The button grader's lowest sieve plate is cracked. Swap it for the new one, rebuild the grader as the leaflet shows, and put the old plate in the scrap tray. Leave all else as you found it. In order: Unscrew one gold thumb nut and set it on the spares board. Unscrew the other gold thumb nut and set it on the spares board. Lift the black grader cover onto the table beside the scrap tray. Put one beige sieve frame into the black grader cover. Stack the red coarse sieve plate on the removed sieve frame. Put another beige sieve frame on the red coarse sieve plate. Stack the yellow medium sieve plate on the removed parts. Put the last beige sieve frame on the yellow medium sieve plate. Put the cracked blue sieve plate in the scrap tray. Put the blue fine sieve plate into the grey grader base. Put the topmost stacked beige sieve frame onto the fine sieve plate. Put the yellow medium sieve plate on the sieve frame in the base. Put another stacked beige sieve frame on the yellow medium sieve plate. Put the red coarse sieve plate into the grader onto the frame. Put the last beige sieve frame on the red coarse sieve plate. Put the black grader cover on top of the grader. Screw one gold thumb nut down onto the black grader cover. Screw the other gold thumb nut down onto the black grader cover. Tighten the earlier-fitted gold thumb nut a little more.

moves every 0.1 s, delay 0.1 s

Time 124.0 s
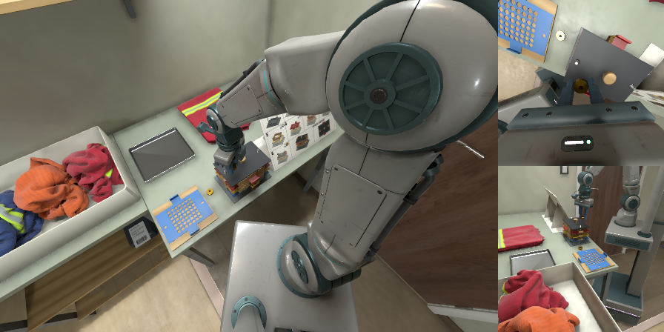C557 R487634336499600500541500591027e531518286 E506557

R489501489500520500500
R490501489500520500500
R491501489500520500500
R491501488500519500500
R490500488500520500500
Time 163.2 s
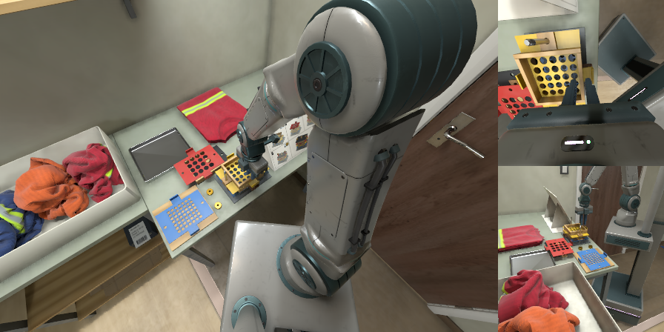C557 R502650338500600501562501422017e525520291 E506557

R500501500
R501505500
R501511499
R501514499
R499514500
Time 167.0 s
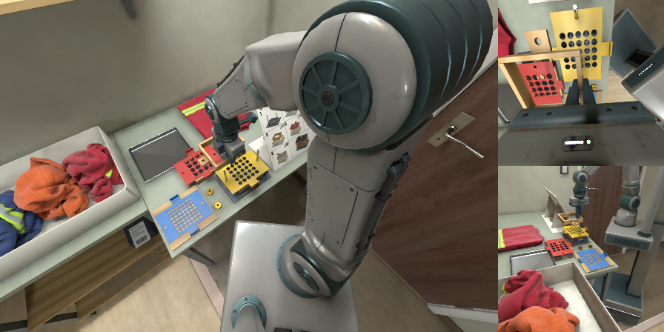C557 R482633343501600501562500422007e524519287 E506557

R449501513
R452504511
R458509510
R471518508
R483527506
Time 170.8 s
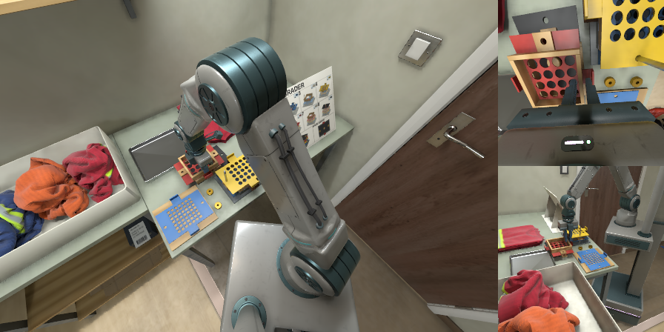C557 R456658351500600501562501422017e499536307 E506557

R530476517
R536486522500500500497
R538494523
R535499521
R529500517
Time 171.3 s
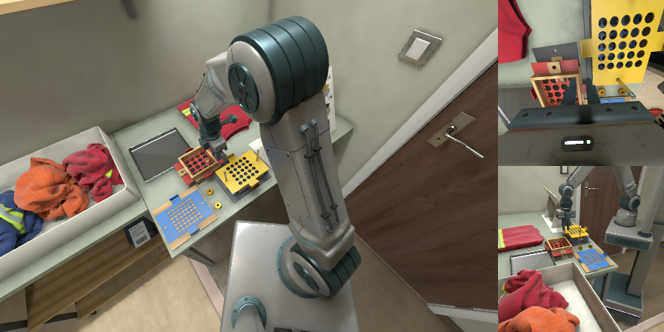C557 R470648359500600501562501422018e509531307 E506557

R521504512
R515508509
R508511504
R503511501
R500507499
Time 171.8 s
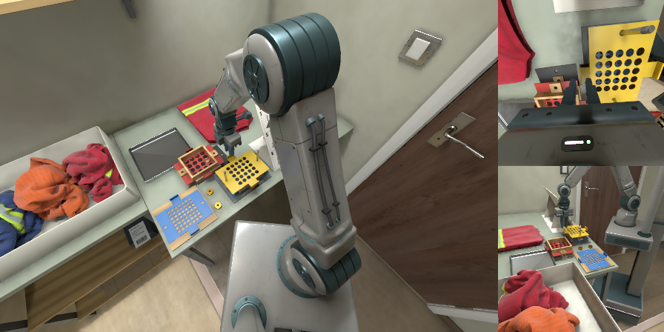C557 R481651365500600501562501422018e512532310 E506557

hold
hold
hold
R500504501
R500509502500500500503
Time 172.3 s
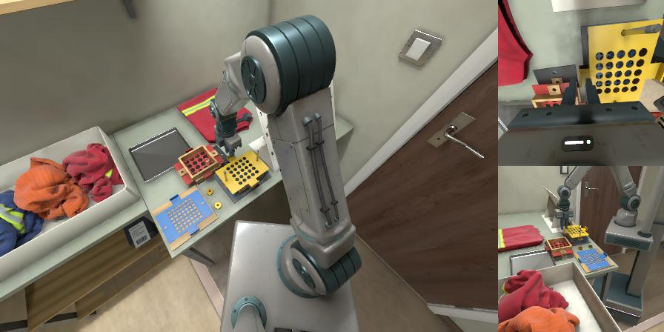C557 R481653365500600501562501422018e512532311 E506557

R499511502
R499511501500500500495
R499509500
R500508500
R500505500
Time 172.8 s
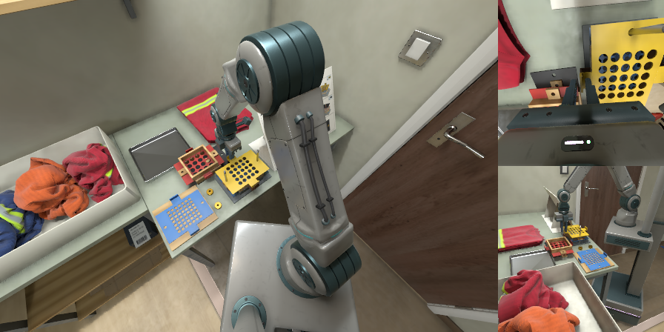C557 R480658366500600501562501422016e510535314 E506557

hold
R500500500
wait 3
R500500500500500500484
hold
hold
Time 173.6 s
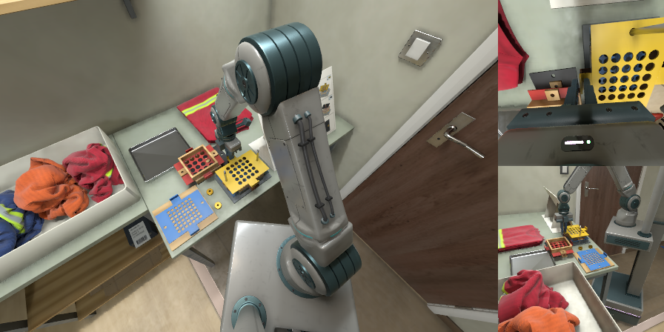C557 R480659366500600501562501422004e510536315 E506557

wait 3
R500496501
R500491501
R500486500
R500484500
R500484500
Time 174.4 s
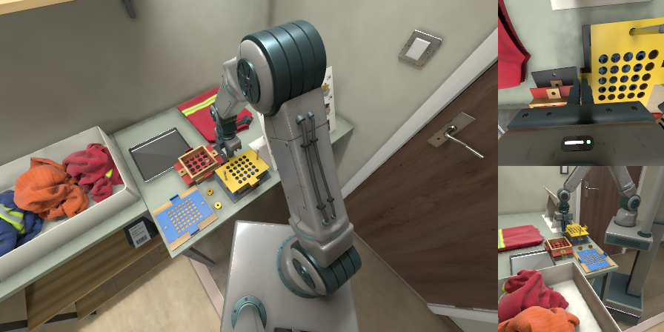C557 R480656366500600501562501422004e511534313 E506557

R500484501
R500485501
R500484500
R499484500
R499485499
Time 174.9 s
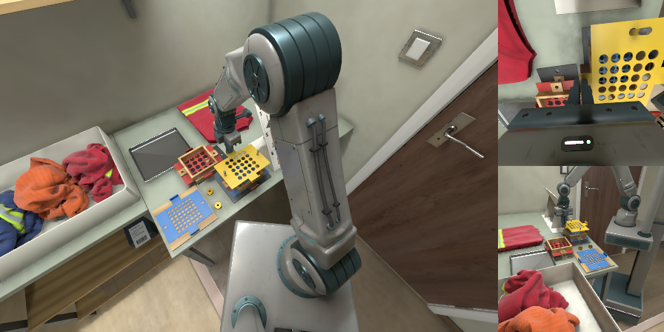C557 R480648366500600501562501422004e513531309 E506557

R499485500
R500485500
R499484501
R498484501
R496482502
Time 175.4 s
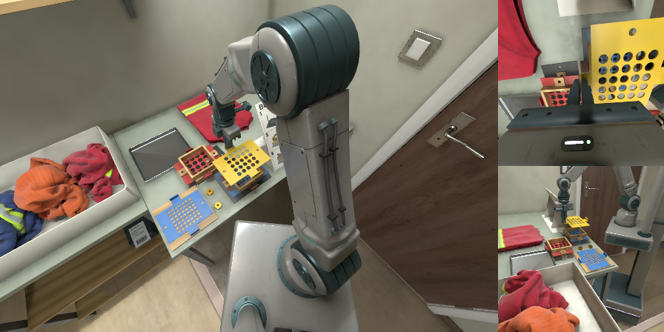C557 R480641366500600501562501422004e515528306 E506557

R492482502
R481487505
R469495509
R458500512
R452500512
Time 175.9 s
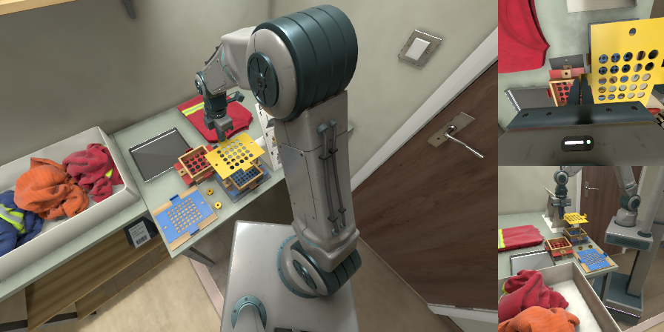C557 R472634368500600501562501422004e513529306 E506557

R450500512
R451501512
R451501514
R451502515
R455509513
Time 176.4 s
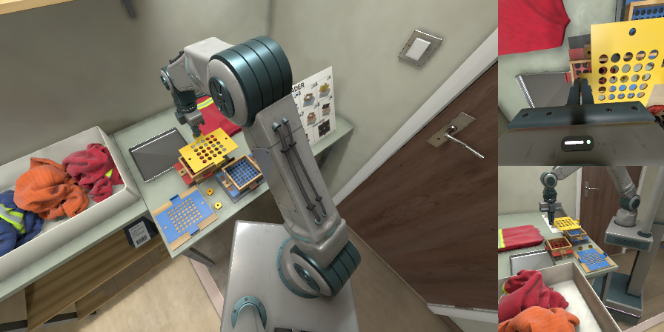C557 R447634375501600501562500422004e499540313 E506557

R464517510
R479524506
R493528504
R501528502
R502525500
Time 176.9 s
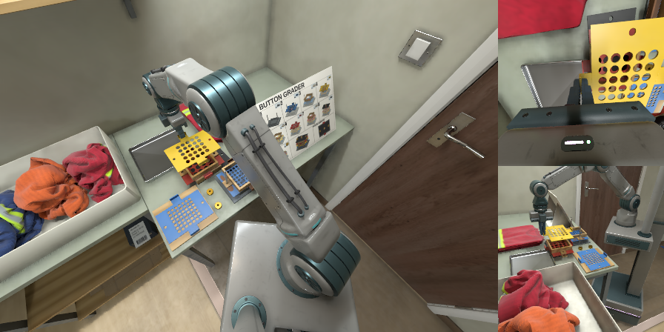C557 R432644379501600501562501422004e488553320 E506557

R502521498
R502516498
R501508499
hold
hold
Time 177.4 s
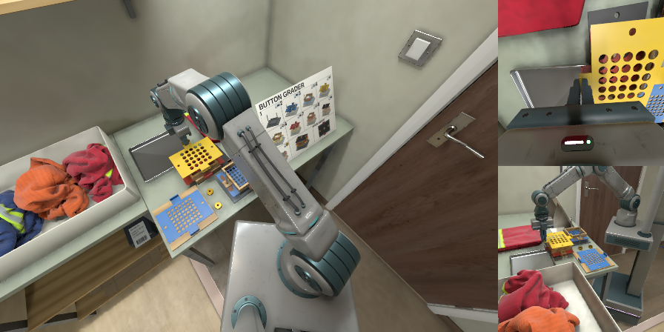C557 R433653379500600501562501422004e487556322 E506557

hold
R501502499
R501505498
R501507498
R500507498
R500508499
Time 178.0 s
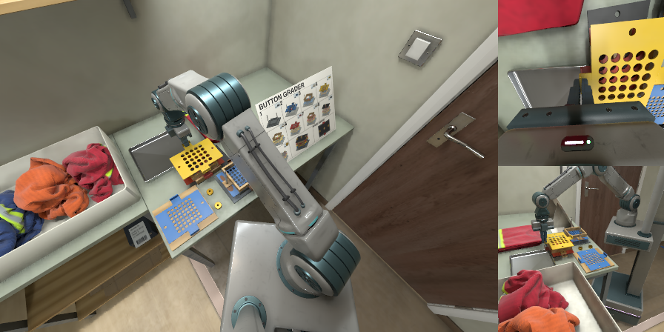C557 R433655379500600501562501422004e486557322 E506557

R501508499
R501507500
R501506500
hold
hold
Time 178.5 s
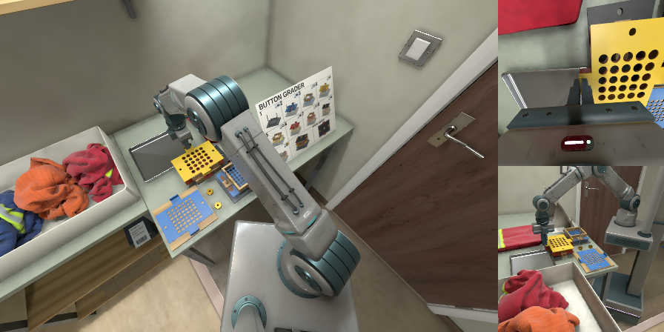C557 R433659378500600501562501422004e485558322 E506557

hold
R500502500500500501514
R500502500500500501513
hold
hold
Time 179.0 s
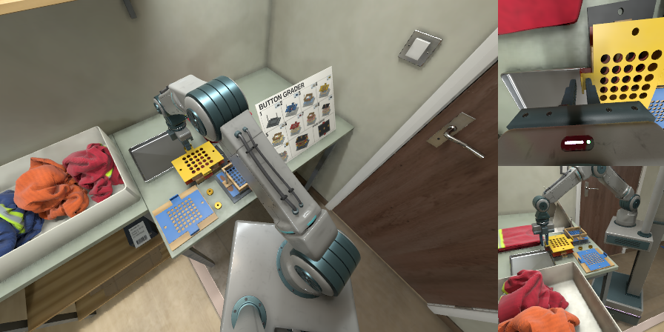C557 R433660379500600501562501422017e485559323 E506557

hold
hold
R500493500
R501483500
R505472498
R510467495
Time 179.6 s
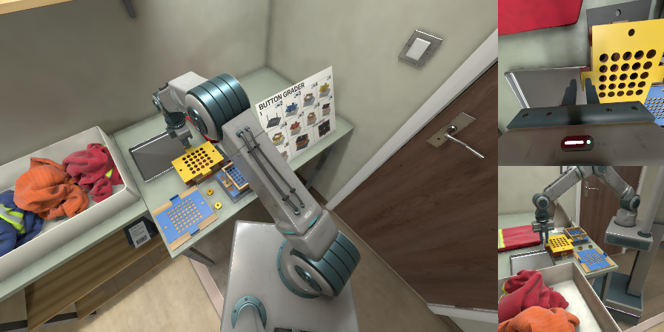C557 R433655378500600501562501422017e486557322 E506557

R518465490
R525467485
R535477480
R542489477
R545497476
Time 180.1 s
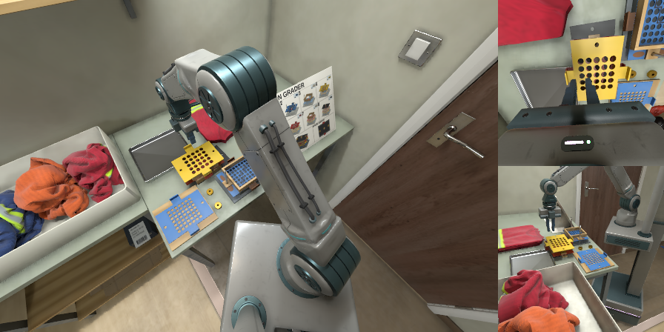C557 R446641371500600502562501422017e496542314 E506557

R545499475
R544499475
R543499475
R543500474
R545500472
